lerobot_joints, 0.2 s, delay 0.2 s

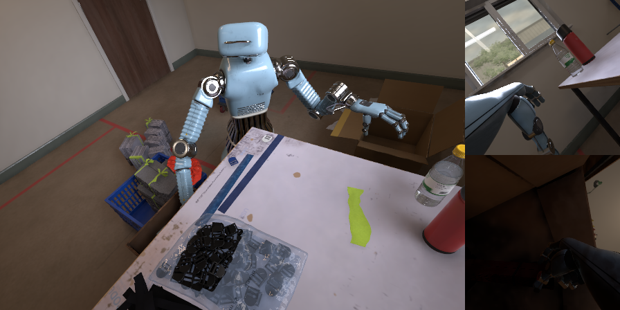R joints 51 48 -47 40 4 -54 75, 582 -593 329, -40 -34 -85, 66 -75 -2, 42, tips 16 63 127, 26 122 128, 7 121 128, -10 64 58, -22 62 51. L joints 23 32 31 140 6 -80 26, 575 430 735, 36 21 -91, -79 -45 -42, 108, tips 16 -23 126, 25 -155 127, 6 -155 127, -11 -156 122, -28 -156 103. Torso joints 89. Camera 1179 -195 1404, -72 3 -70, 19 97 -15
{"right_j1.pos": 50.7, "right_j2.pos": 48.2, "right_j3.pos": -46.9, "right_j4.pos": 39.6, "right_j5.pos": 3.9, "right_j6.pos": -53.7, "right_j7.pos": 75.0, "right_grip.pos": 39, "right_thumb_x.pos": 15.7, "right_thumb_y.pos": 63.2, "right_thumb_z.pos": 127.4, "right_index_x.pos": 25.8, "right_index_y.pos": 122.0, "right_index_z.pos": 127.8, "right_middle_x.pos": 6.6, "right_middle_y.pos": 121.4, "right_middle_z.pos": 127.6, "right_ring_x.pos": -9.7, "right_ring_y.pos": 64.3, "right_ring_z.pos": 57.5, "right_little_x.pos": -21.7, "right_little_y.pos": 62.1, "right_little_z.pos": 51.2, "left_j1.pos": 22.8, "left_j2.pos": 32.2, "left_j3.pos": 31.5, "left_j4.pos": 139.5, "left_j5.pos": 5.5, "left_j6.pos": -79.6, "left_j7.pos": 26.3, "left_grip.pos": 100, "left_thumb_x.pos": 16.1, "left_thumb_y.pos": -22.9, "left_thumb_z.pos": 126.4, "left_index_x.pos": 24.9, "left_index_y.pos": -155.2, "left_index_z.pos": 127.3, "left_middle_x.pos": 6.5, "left_middle_y.pos": -155.1, "left_middle_z.pos": 127.3, "left_ring_x.pos": -11.4, "left_ring_y.pos": -155.8, "left_ring_z.pos": 122.4, "left_little_x.pos": -28.0, "left_little_y.pos": -155.7, "left_little_z.pos": 103.1, "t1.pos": 89.2}

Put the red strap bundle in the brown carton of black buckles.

{"right_j1.pos": 52.2, "right_j2.pos": 45.5, "right_j3.pos": -47.4, "right_j4.pos": 33.7, "right_j5.pos": 2.6, "right_j6.pos": -50.6, "right_j7.pos": 75.8, "right_grip.pos": 41, "right_thumb_x.pos": 15.8, "right_thumb_y.pos": 61.0, "right_thumb_z.pos": 127.4, "right_index_x.pos": 25.7, "right_index_y.pos": 124.1, "right_index_z.pos": 127.7, "right_middle_x.pos": 6.6, "right_middle_y.pos": 123.6, "right_middle_z.pos": 127.8, "right_ring_x.pos": -10.3, "right_ring_y.pos": 65.0, "right_ring_z.pos": 58.0, "right_little_x.pos": -21.1, "right_little_y.pos": 62.1, "right_little_z.pos": 51.1, "left_j1.pos": 22.7, "left_j2.pos": 32.1, "left_j3.pos": 31.5, "left_j4.pos": 139.5, "left_j5.pos": 5.5, "left_j6.pos": -79.5, "left_j7.pos": 26.3, "left_grip.pos": 100, "left_thumb_x.pos": 16.1, "left_thumb_y.pos": -22.9, "left_thumb_z.pos": 126.4, "left_index_x.pos": 24.9, "left_index_y.pos": -155.2, "left_index_z.pos": 127.3, "left_middle_x.pos": 6.5, "left_middle_y.pos": -155.1, "left_middle_z.pos": 127.3, "left_ring_x.pos": -11.4, "left_ring_y.pos": -155.8, "left_ring_z.pos": 122.5, "left_little_x.pos": -28.0, "left_little_y.pos": -155.7, "left_little_z.pos": 103.1, "t1.pos": 89.3}
